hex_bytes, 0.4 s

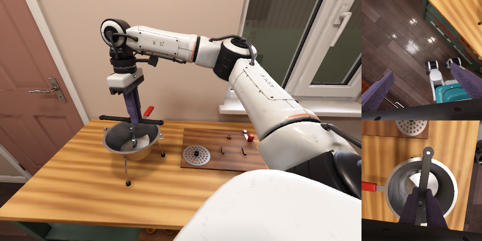R -157 278 420, 1 100 0, -16 0 -99, 17. L -381 47 -61, 0 100 0, 65 0 76, 128. Base. Head -50 34. Camera 515, 0 56 83, 100 0 0

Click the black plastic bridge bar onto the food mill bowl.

7CB80D8DE800800800FFF800800800800800800000800800800800800
